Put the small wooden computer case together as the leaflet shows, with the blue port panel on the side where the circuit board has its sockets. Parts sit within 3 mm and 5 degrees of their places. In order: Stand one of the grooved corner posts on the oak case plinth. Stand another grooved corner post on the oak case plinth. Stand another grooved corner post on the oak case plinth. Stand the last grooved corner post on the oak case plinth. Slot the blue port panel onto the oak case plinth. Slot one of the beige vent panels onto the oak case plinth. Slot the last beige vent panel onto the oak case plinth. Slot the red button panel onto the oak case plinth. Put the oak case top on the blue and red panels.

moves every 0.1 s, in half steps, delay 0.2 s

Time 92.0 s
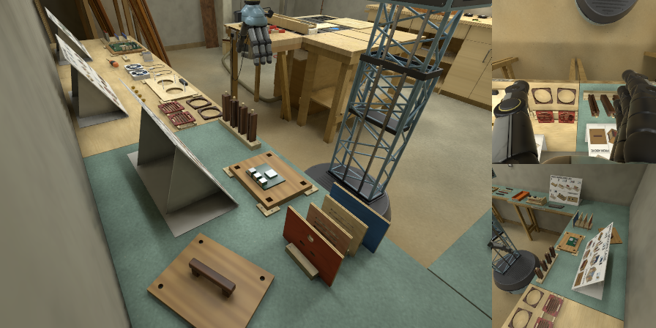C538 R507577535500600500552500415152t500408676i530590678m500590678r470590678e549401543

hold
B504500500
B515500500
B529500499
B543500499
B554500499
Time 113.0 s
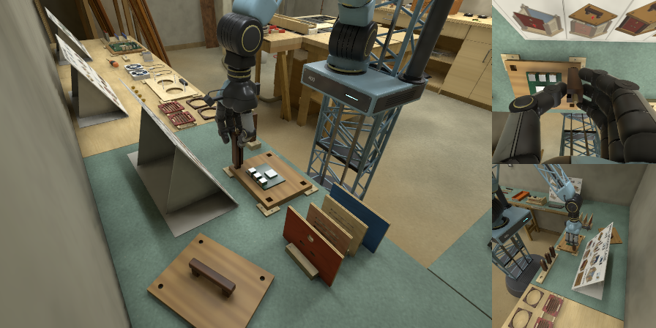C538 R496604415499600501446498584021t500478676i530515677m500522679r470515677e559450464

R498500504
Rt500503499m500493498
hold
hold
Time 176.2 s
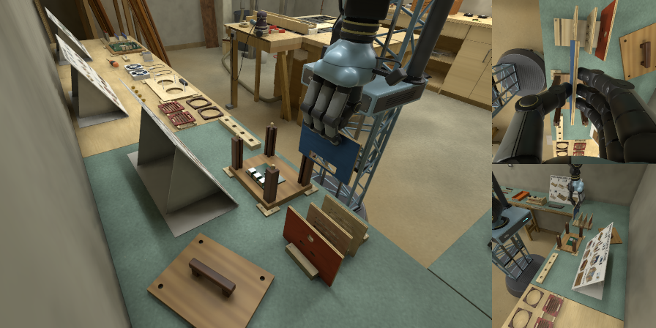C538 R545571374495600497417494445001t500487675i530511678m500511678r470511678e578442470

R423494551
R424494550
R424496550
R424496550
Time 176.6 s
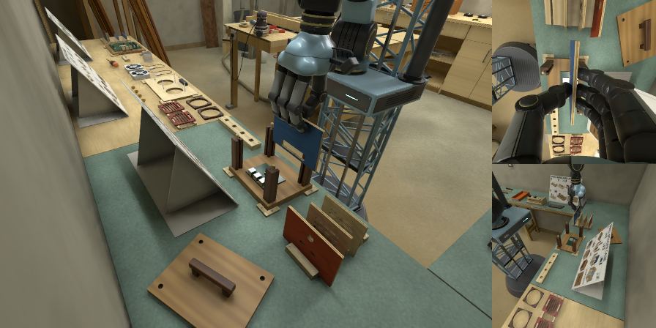C538 R529570384495600497417494445001t500487675i530511678m500511678r470511678e575441475

R426498549
R432506543
R442516537
R466524522
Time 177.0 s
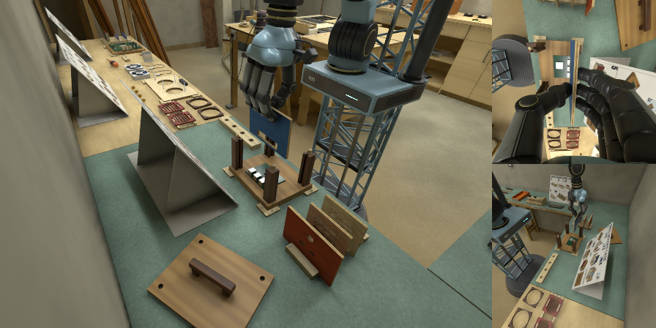C538 R514570394495600497417495445001t500487675i530511678m500511678r470511678e571441479

R488526508
R500518500
hold
hold
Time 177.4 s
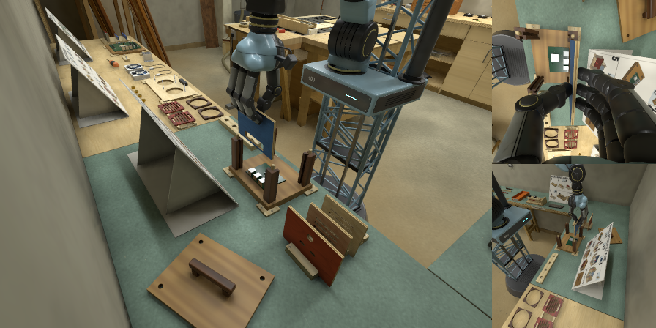C538 R508574398495600497417495445001t500487675i530511678m500511678r470511678e568442479

Rt500513494i500492496
hold
R502502499497500503500
R502506499495500504500
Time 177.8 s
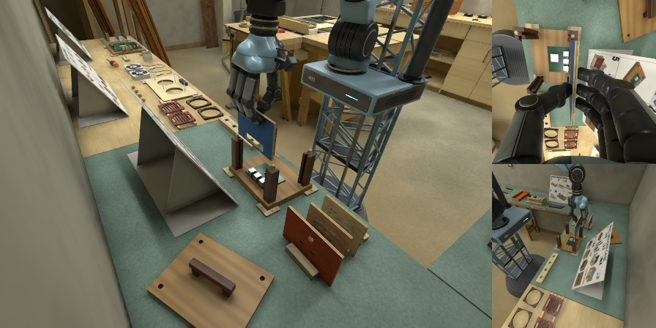C538 R508575398495600497417494445001t500487675i530510678m500511678r470511678e567442479

R502510499
R502512499
R502512499
R502510499
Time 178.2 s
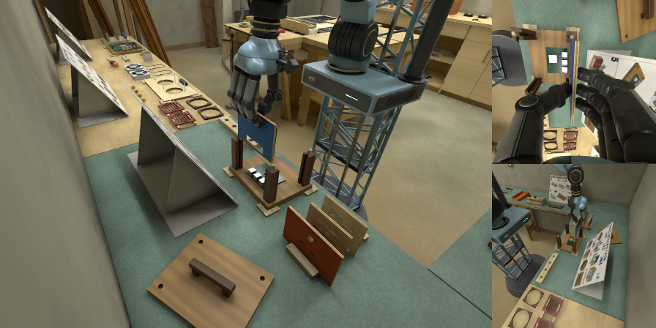C538 R508576398493600495417492445001t500487675i530510677m500511678r470511678e568442479

R500508500
R498508501
hold
hold
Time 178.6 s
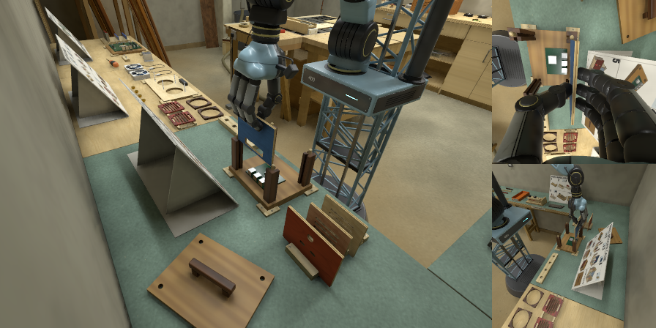C538 R508579398493600495417492445001t500487675i530510677m500511678r470511678e567442478

hold
R500500500500500503500
hold
R501502502501502502500
R500504500
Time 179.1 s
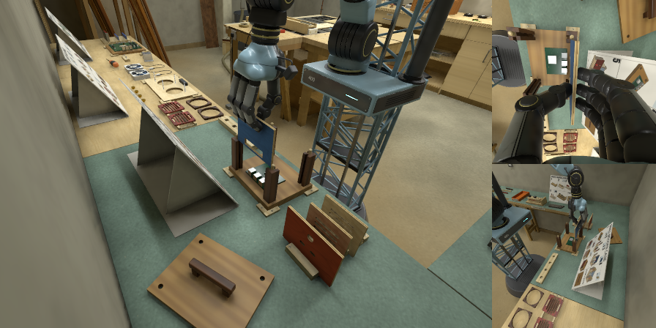C538 R508579398493600495417491445001t500487675i530510677m500511678r470511678e567442478

R500504500
R498504501
R498504501
R498506501
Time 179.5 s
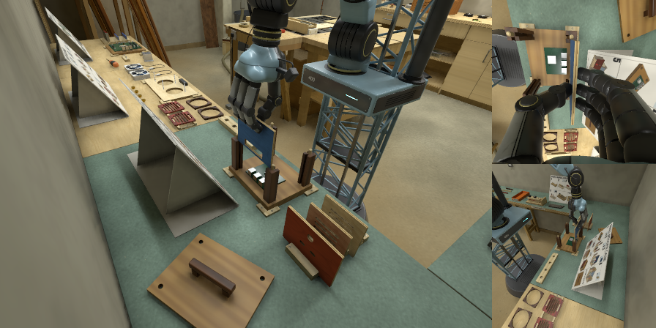C538 R508580398492600496416491446001t500487675i530510677m500511678r470511678e567442477

hold
hold
hold
R500502500
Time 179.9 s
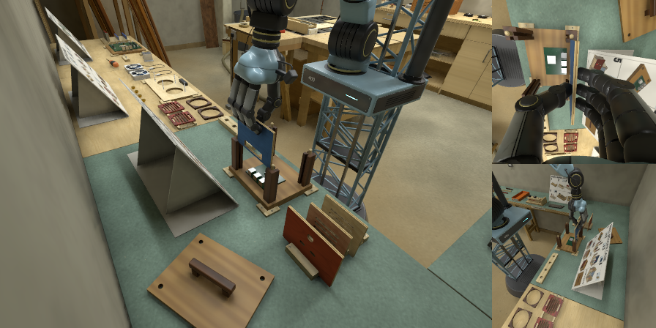C538 R508581398492600496416491446001t500487675i530510677m500511678r470511678e567443477

R500508500
R500512500
R500516500
R500520500
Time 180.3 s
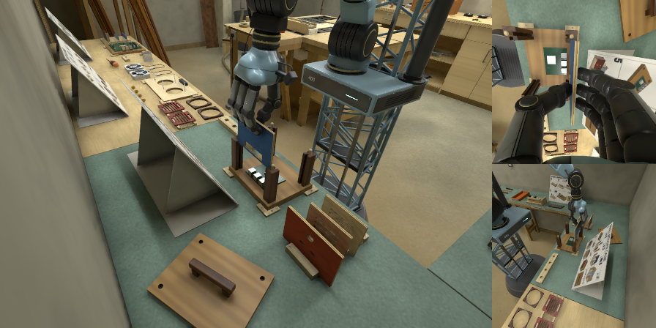C538 R508582398492600496416491446001t500487675i530510677m500511678r470511678e566443476

R500524500
R500526500
R500528500
R500528500
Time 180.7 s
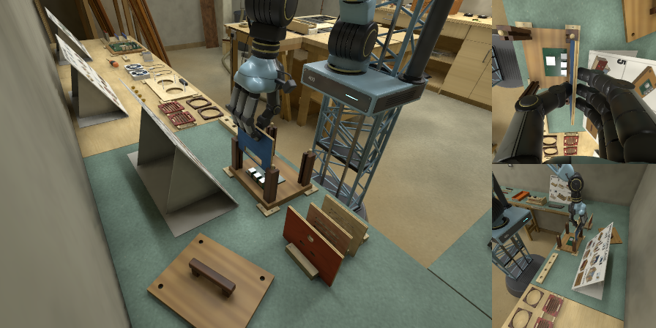C538 R508586398492600496416491446001t500487675i530510677m500511678r470511678e565444474

R500530500
R501530502
R500532500
R500532500
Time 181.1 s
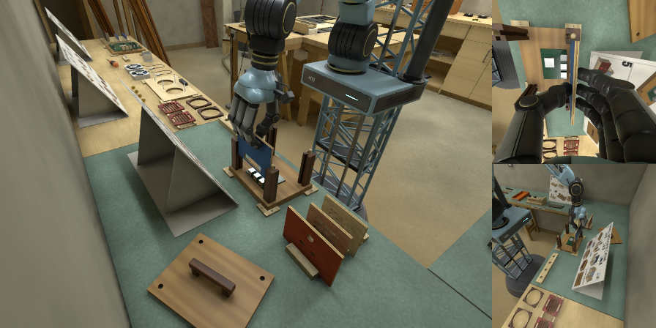C538 R508592398492600496416491446001t500487675i530510677m500511678r470511678e562446472

R502530499
R503528500
R503528503
R501532502
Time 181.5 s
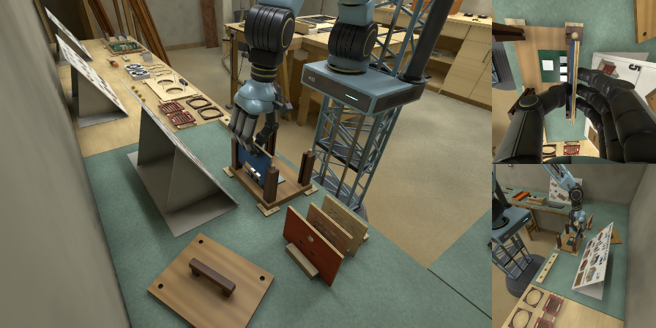C538 R508599398492600496416491446001t500487675i530510677m500511678r470511678e560448468

R501530502
R498522501
R498516501
R498512501
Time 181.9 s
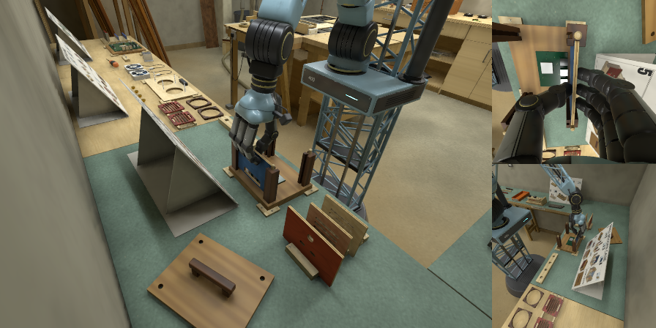C538 R508605398492600496416491446001t500487675i530510677m500511678r470511678e558450465

R500510500i500493498r500492497
hold
R500504500
hold
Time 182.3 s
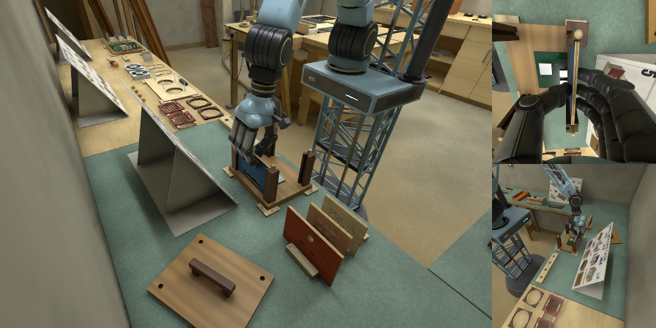C538 R508607398492600496416491446001t500487675i530510678m500511678r470511678e556451464

hold
Rt500510496i500494498m500494498r500494498
R500502500t500503498i500498499m500498499r500498499
Rt500499500i500501500m500501500r500501500
R500500500
Ri500501500m500501500r500501500
Rt500499500i500501500m500501500r500501500
Rt500497500i500503500m500503500r500503500
R500496500t500493500i500507500m500506500r500506500
R500488500i500506500
R500478500t500496500m500504500
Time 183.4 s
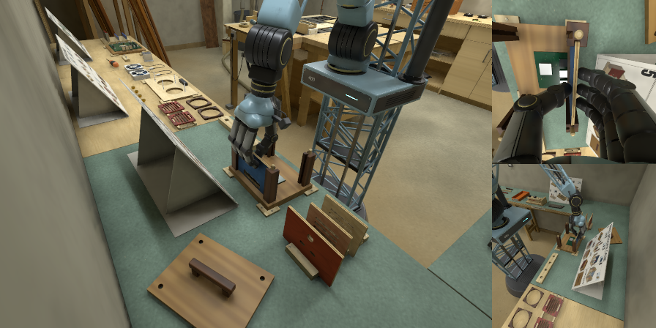C538 R508607398492600496416491446006t500484675i530513678m500513678r470513678e556451464

R498466501t500499500
R498456501
R500452500
R500454500
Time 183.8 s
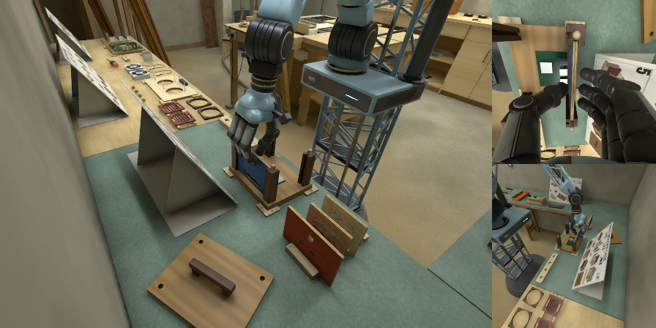C538 R508603398492600496416491446017t500479675i530519678m500519678r470519678e558450466

R500464500
R500474500
R500486500
hold
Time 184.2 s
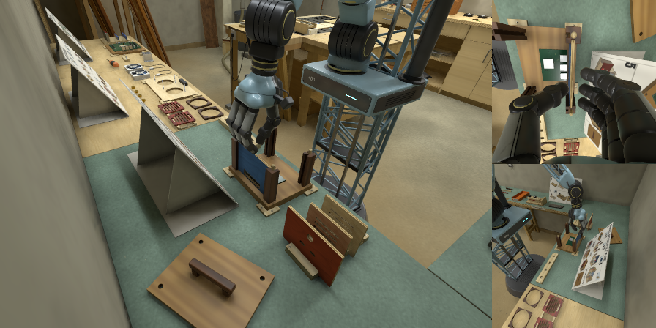C538 R508594398492600496416491446017t500479675i530519678m500519678r470519678e562446470

R500500500
hold
R503500497
R512500490
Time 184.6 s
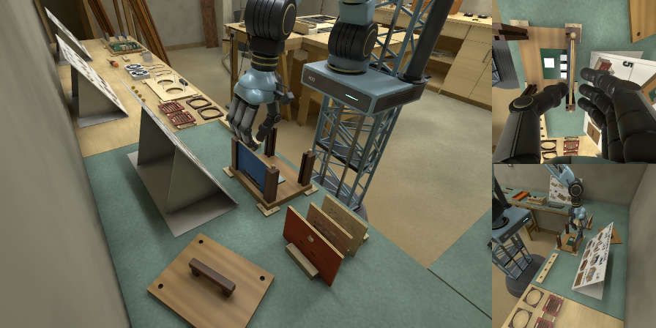C538 R508592398492600496416491446017t500479675i530519678m500519678r470519678e562446471

R526500478
R544498462
R556498451
R563498445500498500500
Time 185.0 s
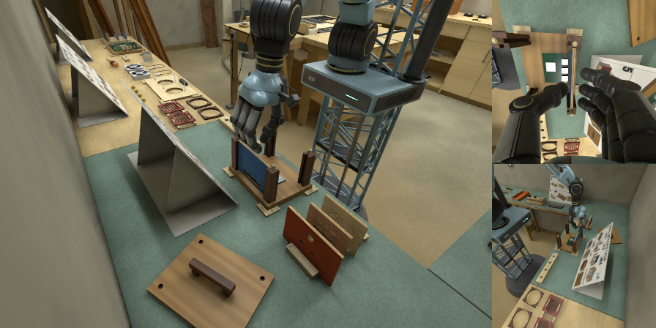C538 R511592395492600496416491446017t500479675i530519678m500519678r470519678e563446470

R566498442
R566500442
R568500441
R568502441
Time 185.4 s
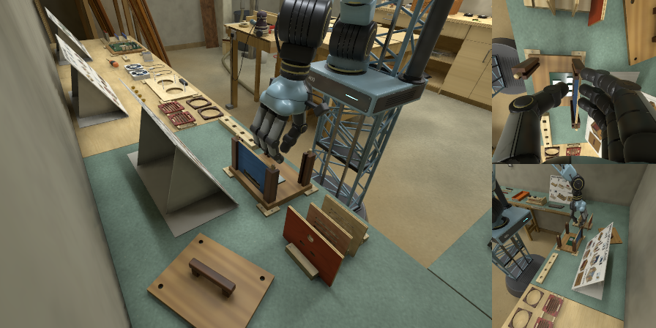C538 R524592383492600496417491445017t500479675i530519678m500519678r470519678e567447465

R567500439499500498500e509512471
R564502439
R563502438
R565500438
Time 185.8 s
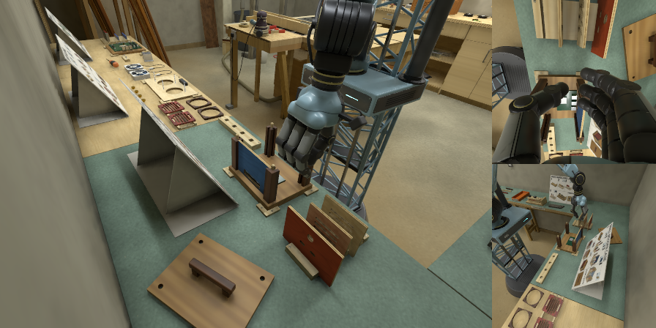C538 R538592371493600496417492445017t500479675i530519678m500519678r470519678e571449459

R568500438
R565508441
R559518443
R540540457
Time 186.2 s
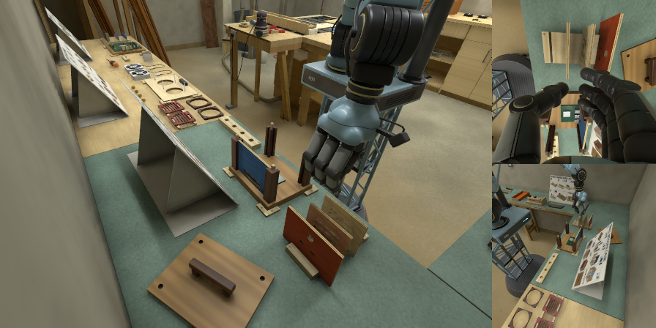C538 R552592358493600496417492445017t500479675i530519678m500519678r470519678e574452451

R519554479
R503556495
R501546502
R501536502
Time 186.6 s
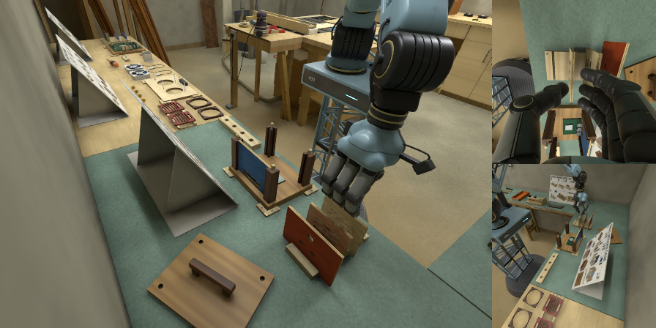C538 R559601350493600496417492445017t500479675i530519678m500519678r470519678e577457442

R500530503
R498522501
R501516502
R503510500
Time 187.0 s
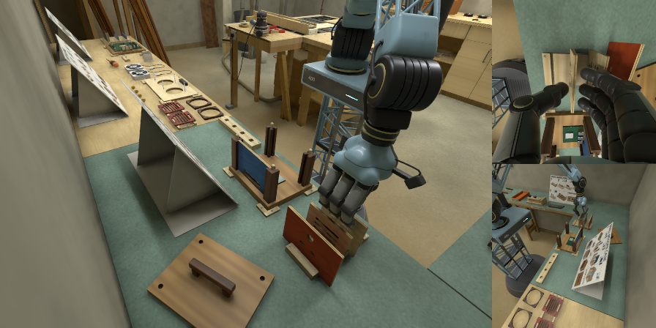C538 R559609351493600496417492445017t500479675i530519678m500519678r470519678e576461438

R503508500
R500504500
hold
hold
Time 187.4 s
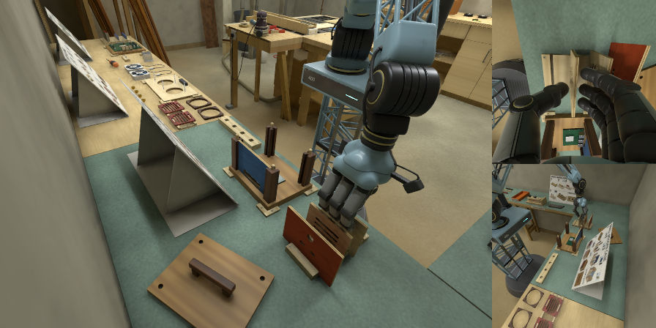C538 R559611351493600496417492445017t500479675i530519678m500519678r470519678e576462437

hold
Rt500502501i500496500m500496500r500497500
Rt500504501i500495500m500495500r500495500
Rt500504500i500495500m500495500
Rt500505500i500494500m500495500r500495500
Rt500506500i500495500m500495500r500495500
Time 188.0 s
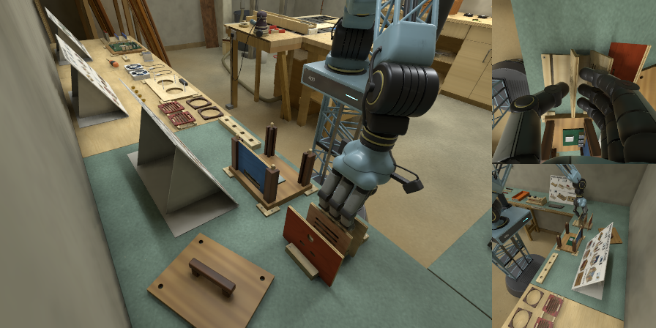C538 R559611351493600496417492445013t500480676i530516678m500516678r470516678e576462437

Ri500494500m500495500r500495500
Rt500501500i500498500m500495500r500495500
Rt500504498i500498499m500498499r500498499
Rt500510496i500495498m500496498r500496498
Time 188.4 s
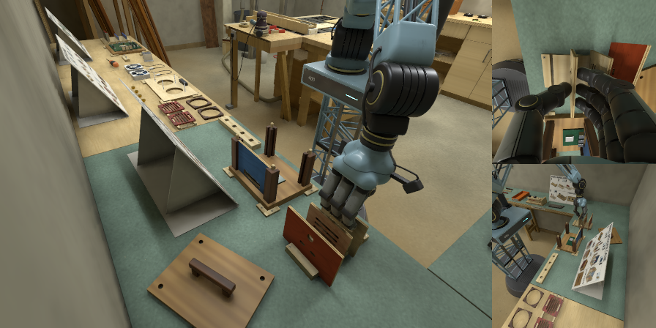C538 R559611351493600496417492445003t500485676i530511679m500511679r470511678e576462437

Rt500516493i500493497m500494497r500494497
Rt500516493i500492497m500493497r500493497
Rt500516493i500491497m500492497r500492497
Ri500491496
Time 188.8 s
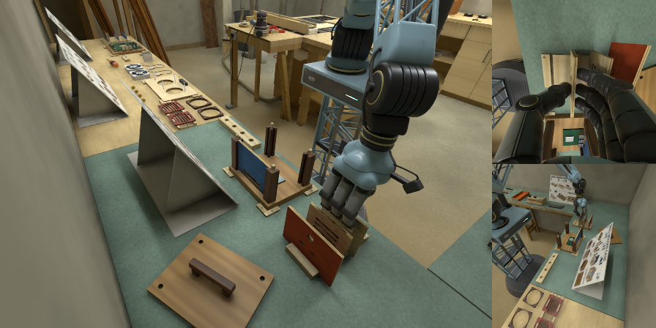C538 R559611351493600496417492445001t500486676i530510679m500510678r470510678e576462437

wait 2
R500496500
R500492500
R500488500
R500488500
R500488500
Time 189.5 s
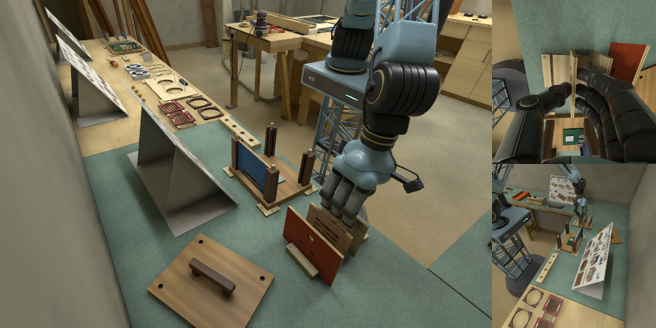C538 R559610351493600496417492445001t500486676i530510678m500510678r470510678e576462437

R500488500
hold
hold
hold
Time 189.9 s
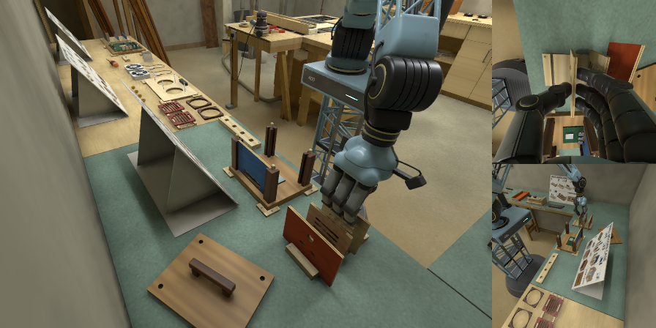C538 R559608350493600496417492445001t500486676i530510678m500510678r470510678e576461438

R500496500
R500490500
R500484500
R500480500
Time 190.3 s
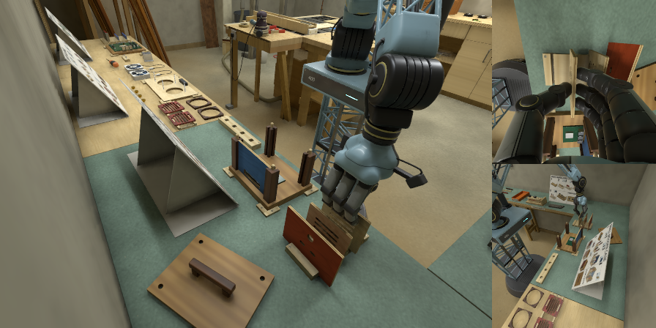C538 R559607350493600496417492445001t500486676i530509678m500510678r470510678e576460438

R500470500
R500458500
R498440501
R497422503
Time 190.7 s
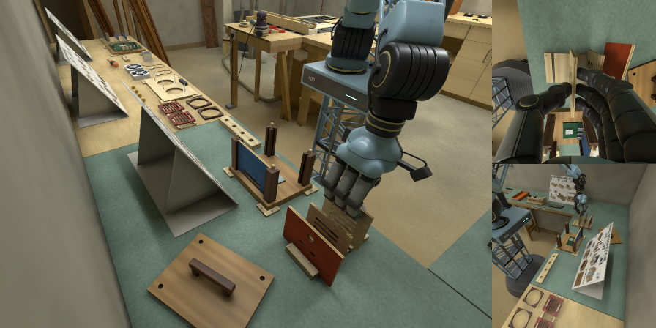C538 R559602350493600496417492445001t500486676i530509678m500510678r470510678e576459440

R498414501
R497412500
R497416503502506499500
R494422505502514499500
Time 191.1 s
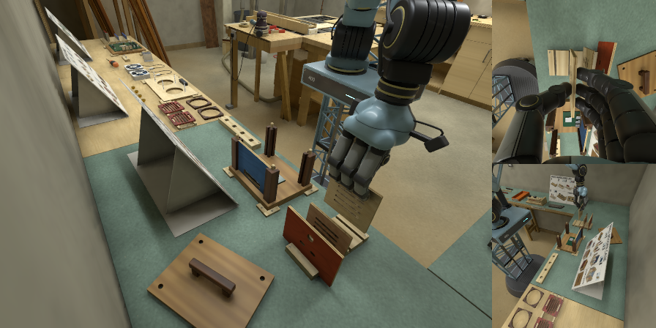C538 R559586351493600495417491445001t500486676i530509678m500510678r470510678e578453448

R491438514502524499500
R487456519500530500500
R484474524500534500500
R484484527502534499500
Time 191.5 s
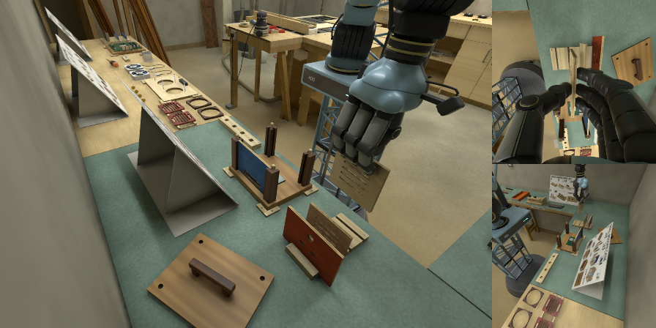C538 R557572352493600496411492456001t500486676i530509678m500510678r470510678e580449455

R483490526502534499500
R483496526500534500500
R484500527501534502500
R484500527501534502500
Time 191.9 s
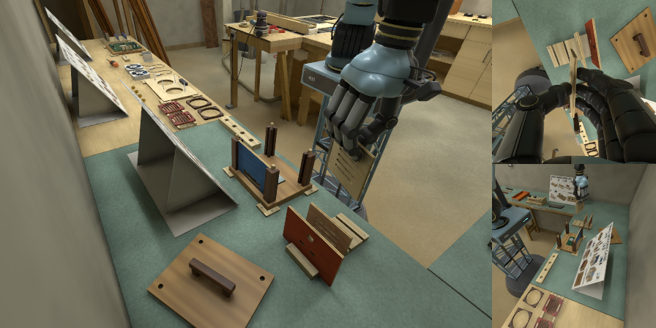C538 R554569357493600498403493479001t500486676i530509678m500510678r470510678e582446459

R484500524500534500500
R483498523500534500500
R483498523500534500500
R483500523503534500500
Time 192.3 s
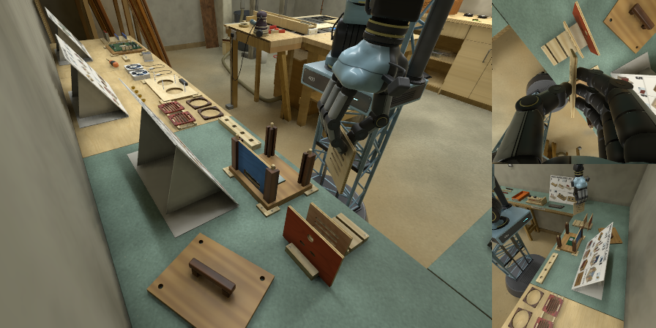C538 R551569363492600500400492503001t500486676i530509678m500510678r470510678e584445461

R484500524502534499500
R484498524500536500500
R483498526500534500500
R484498524501534502500
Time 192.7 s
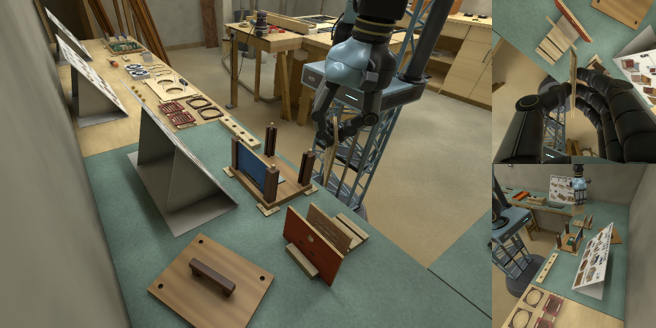C538 R547569368493600503404493528001t500486676i530509678m500510678r470510678e584444462

R481500524501534502500
R484500524500534500500
R483500526500534500500
R481498527500534500500
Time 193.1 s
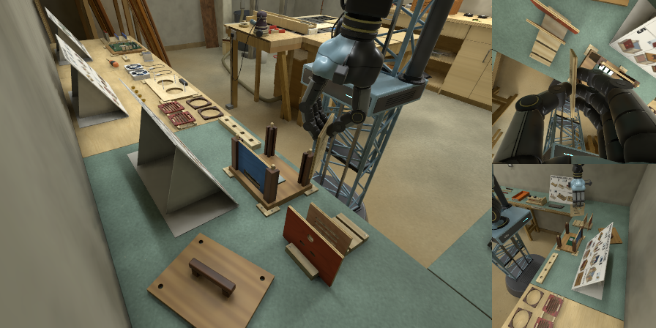C538 R544569373493600505414492550001t500486676i530509678m500510678r470510678e585444464

R480498528500534500500
R479500531500534500500
R478500535502534499500
R475500538502534499500
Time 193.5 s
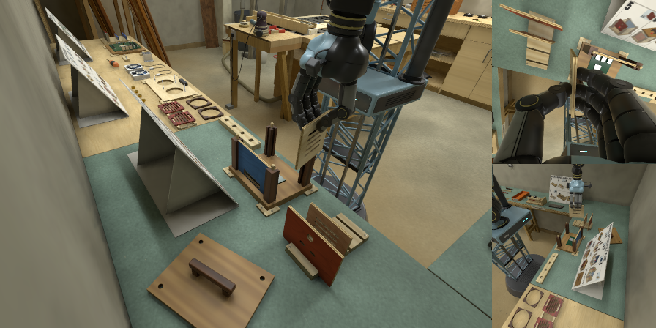C538 R540569378495600506429492570001t500486676i530509678m500510678r470510678e585443466

R473508542500524500500
R473518542500514500500
R481526527501506502500
R491530511
